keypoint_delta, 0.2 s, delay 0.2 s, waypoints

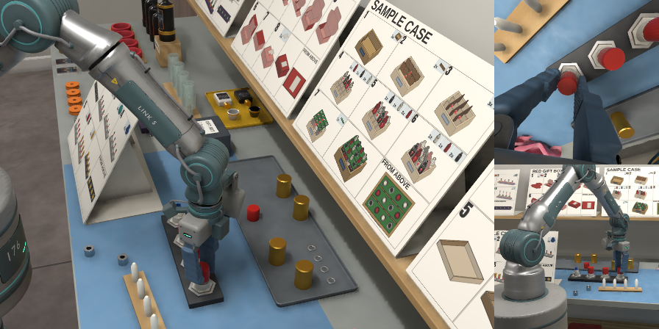R -67 820 884, -1 100 0, 50 0 87, 29. Base. Camera 881, 1 54 84, 100 -2 0

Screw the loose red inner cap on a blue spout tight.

R505502490506500540498500460 B501500500
